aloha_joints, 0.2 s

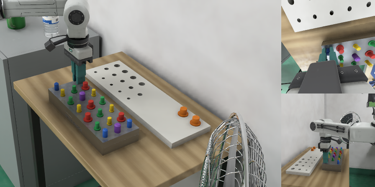R joints -82 78 92 113 -78 -93 -32, 687 160 862, 0 1 -100, 0 -100 -1, 13. Torso joints 355. Base. Camera 120 -882 1560, 52 66 -54, 80 -59 5
[-1.426, 1.369, 1.609, 1.976, -1.364, -1.615, -0.551, 0.14, 0.355, 0.000, 0.000, 0.000]

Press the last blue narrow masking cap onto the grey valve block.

[-1.425, 1.370, 1.608, 1.978, -1.366, -1.616, -0.553, 0.30, 0.355, 0.000, 0.000, 0.000]
